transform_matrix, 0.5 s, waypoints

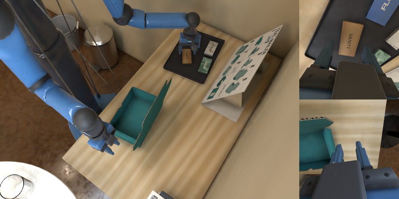R 379 -280 996, 26 0 -97, -1 -100 0, 32. L 435 387 856, 0 0 -100, 91 41 0, 68. Base. Camera 667 -453 1912, -24 41 -88, 90 44 -4
right matrix: 0.966 -0.011 0.258 0.379 -0.011 -1.000 -0.003 -0.280 0.258 0.000 -0.966 0.996; gripper: 0.032
left matrix: -0.414 0.910 -0.005 0.435 0.910 0.414 0.005 0.387 0.006 -0.002 -1.000 0.856; gripper: 0.068
base: 0.000 0.000 0.000

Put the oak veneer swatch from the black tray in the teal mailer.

left matrix: -0.420 0.908 0.001 0.435 0.908 0.420 0.010 0.387 0.008 0.005 -1.000 0.819
